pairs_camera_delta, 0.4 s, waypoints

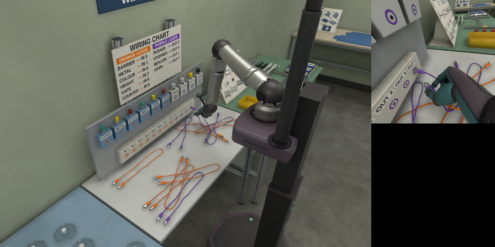R 75 -53 1780, -59 46 67, 56 -37 74, 0, tips 27 42 122, 16 58 126, 7 45 63, -10 43 55, -22 42 51. Base. Camera 1055, 0 -82 -58

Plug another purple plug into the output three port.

position x=+90 y=+31 z=-27 rotation rx=+2.8 ry=+3.6 rz=-5.4 thumb thumb_x=-10 thumb_y=+7 thumb_z=-2 index index_x=+2 index_y=-13 index_z=-5 middle middle_x=+0 middle_y=+0 middle_z=+0 ring ring_x=+0 ring_y=+0 ring_z=+0 little little_x=+1 little_y=-1 little_z=+1 | base forward=-1 left=+0 turn_left=+0.0
